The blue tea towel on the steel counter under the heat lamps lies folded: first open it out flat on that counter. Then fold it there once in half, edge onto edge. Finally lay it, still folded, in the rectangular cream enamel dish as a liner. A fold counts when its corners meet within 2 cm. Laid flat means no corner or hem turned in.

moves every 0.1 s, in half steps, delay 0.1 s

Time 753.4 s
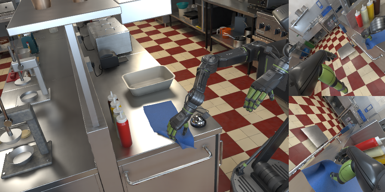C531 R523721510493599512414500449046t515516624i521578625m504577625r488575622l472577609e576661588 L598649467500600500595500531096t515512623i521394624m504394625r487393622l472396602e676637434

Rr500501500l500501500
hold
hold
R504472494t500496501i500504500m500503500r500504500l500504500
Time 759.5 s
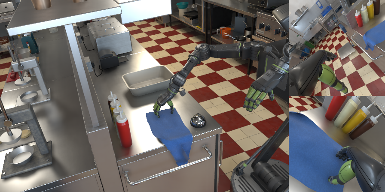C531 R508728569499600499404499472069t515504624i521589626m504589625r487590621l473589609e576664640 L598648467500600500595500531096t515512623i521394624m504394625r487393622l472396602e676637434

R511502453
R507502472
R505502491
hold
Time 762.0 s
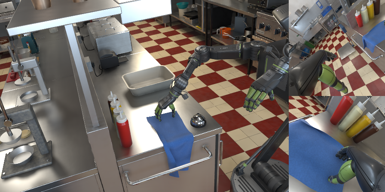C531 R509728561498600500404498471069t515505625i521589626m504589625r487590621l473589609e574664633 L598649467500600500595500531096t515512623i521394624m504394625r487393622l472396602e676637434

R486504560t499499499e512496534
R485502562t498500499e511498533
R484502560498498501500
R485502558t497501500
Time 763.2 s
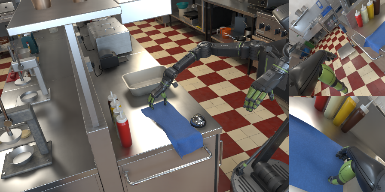C531 R499728595499600499405499468070t515504624i521589626m504589625r487590621l473590609e581664651 L598648467500600500595500531096t515512623i521394624m504394625r487393622l472396602e676637434

R485502558
R485502558
R487502557
R488502559
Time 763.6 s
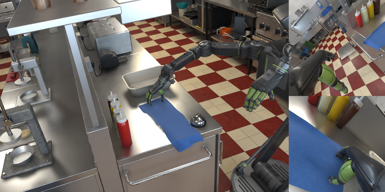C531 R495728607499600499405499468069t514505624i521589626m504589625r487590621l473590609e583664654 L598649467500600500595500531096t515512623i521394624m504394625r487393622l472396602e676636434

R487502557
R486502555t499500500
R492502535501498502500
hold
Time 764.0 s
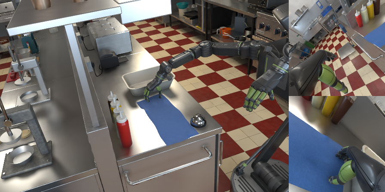C531 R491728618499600499405499468069t514505624i521589626m504589625r487590621l473590609e584666655 L598648467500600500595500531096t515512623i521394624m504394625r487393622l472396602e676636434

Rt500500501
Rt500500501
R503498503t501500500
R503478503
R504450500t500500499
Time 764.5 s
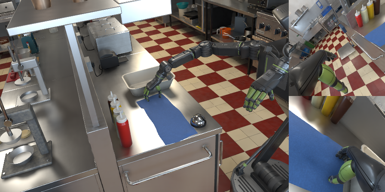C531 R492728618499600500406499467069t515505625i521589626m504589625r487590621l473590609e584666656 L598649467500600500595500531096t515512623i521394624m504394625r487393622l472396602e676636434

R511432495498504501500
R519426489498510501500t500499500e509462514 Le498502501
R528422480499516498500
R533420476501520497500
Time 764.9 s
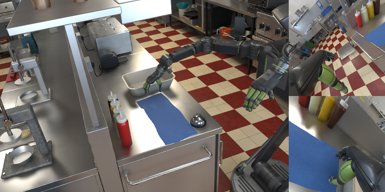C531 R494714617498600499404498472070t515504624i521589626m504589625r487590621l473590609e586660659 L598648468500600500595500531096t515512623i521394624m504394625r487393622l472396602e676637434

R537418474499520498500
R537420474499520498500
R537420474501520497500
R535424475502520499500
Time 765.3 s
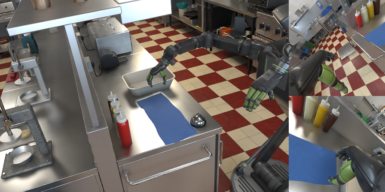C531 R501697612499600499401499487070t515504624i521589626m504589625r487590621l473590609e588653661 L598648467500600500595500531096t515512623i521394624m504394625r487393622l472396602e676637434

R524452485500512500500
R511482495
hold
hold
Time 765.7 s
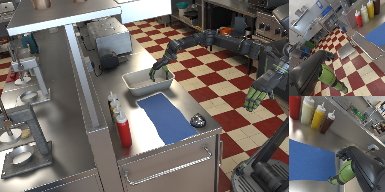C531 R505688609499600500400499495070t515504624i521589626m504589625r487590621l473590609e589649661 L598648467500600500595500531096t515512623i521394624m504394625r487393622l472396602e676637434

hold
hold
R495510503498514501500t500503500i500499500m500499500r500498500l499500500
R487522506498530501500t501511500i500495500m500497500e488500484
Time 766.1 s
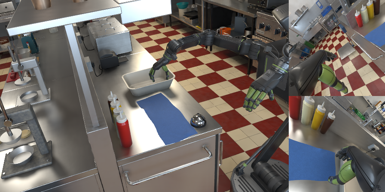C531 R505689609499600499400499496070t515504624i521589626m504589625r487590621l473590609e589649661 L598648467500600500595500531096t515512623i521394624m504394625r487393622l472396602e676637434

R483526506499534503500t500505500i500498500m500498500e486498480
R483524506497534503500t500512500i499494500m500495500l500501500e486500480
R484526508497536503500t500495500i500502500m500501500
R484526508497536503500t500494500m500501500
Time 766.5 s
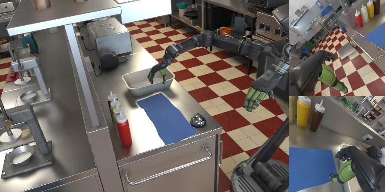C531 R501695610498600498402498521056t515514625i521584626m504586625r487588621l472589609e586649658 L598649467500600500595500531096t515512623i521394624m504394625r487393622l472396602e676637434

R484526508497534503500
R485526507496534502500
R484526508496534502500
R484526508497534503500
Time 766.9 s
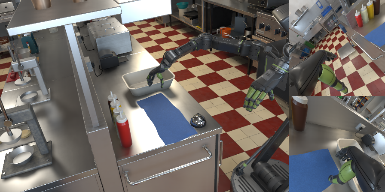C531 R497700612495600496410497543066t515507625i521587626m504587625r487588621l472589609e583651653 L598648467500600500595500531096t515512623i521394624m504394625r487393622l472396602e676637434

R485524507499534503500
R485526507499536503500
R484526508497536503500
R484526508497534503500
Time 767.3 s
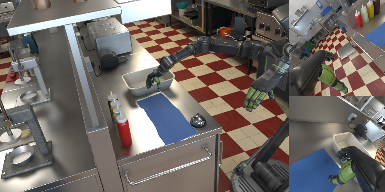C531 R493707613492600496426497568066t515506625i521587626m504587625r487588621l472589609e579654645 L598648467500600500595500531096t515512623i521394624m504394625r487393622l472396602e676637434

R485524507497534503500e483508455
R485526507497534503500
R485524507497534503500
R487530506498532501500
